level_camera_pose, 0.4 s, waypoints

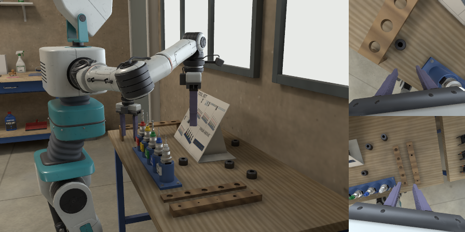R 61 287 1100, 0 100 0, -6 0 -100, 40. L -241 517 1704, 0 100 0, 88 0 -48, 64. Base. Camera 580, 0 24 97, 100 1 0
R515572525500600500494500400040 L440629676500600500588500452064 B500500500

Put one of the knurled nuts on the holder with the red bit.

L442627681500600500596500473064
